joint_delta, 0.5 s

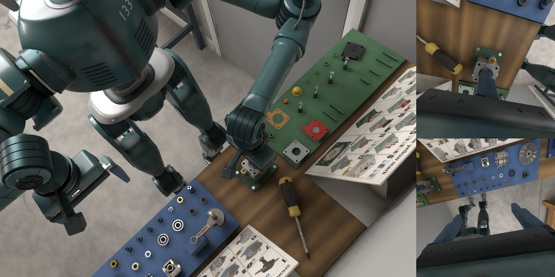R joints 95 57 -65 121 -71 113 -111, 348 -229 298, 0 0 -100, 0 -100 0, 110. L joints 74 26 -82 99 -104 92 -18, 441 70 77, 0 0 -100, -100 -1 0, 0. Torso joints 480. Base. Camera 692 -94 888, -42 14 -89, 66 72 -20

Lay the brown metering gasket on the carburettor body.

R500499500500500500501500 L514533514536522521501552 B500500500
